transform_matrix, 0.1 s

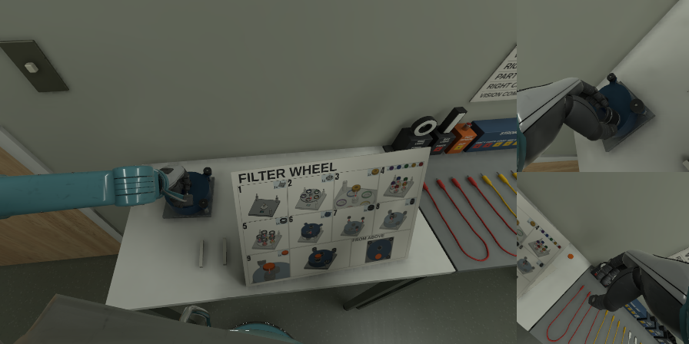R 467 -438 344, 0 0 -100, 92 39 0, 34, tips 15 22 125, 24 72 125, 6 71 125. L 419 278 81, -1 0 -100, -98 -19 1, 39, tips 15 -20 124, 23 -73 125, 6 -74 125. Base. Head 10 52. Camera 121 14 621, 60 11 -79, 18 -98 0
right matrix: -0.387 0.922 0.002 0.467 0.922 0.387 0.003 -0.438 0.002 0.003 -1.000 0.344; gripper: 0.034; thumb: 0.015 0.022 0.125; index: 0.024 0.072 0.125; middle: 0.006 0.071 0.125
left matrix: 0.194 -0.981 -0.006 0.419 -0.981 -0.194 -0.004 0.278 0.003 0.007 -1.000 0.081; gripper: 0.039; thumb: 0.015 -0.020 0.124; index: 0.023 -0.073 0.125; middle: 0.006 -0.074 0.125
base: 0.000 0.000 0.000
head: 0.181 0.909

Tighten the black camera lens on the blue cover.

right matrix: -0.387 0.922 0.002 0.468 0.922 0.387 0.003 -0.438 0.002 0.003 -1.000 0.343; thumb: 0.015 0.022 0.124
left matrix: 0.604 -0.797 -0.003 0.419 -0.797 -0.604 0.004 0.277 -0.005 0.000 -1.000 0.081; index: 0.023 -0.074 0.125
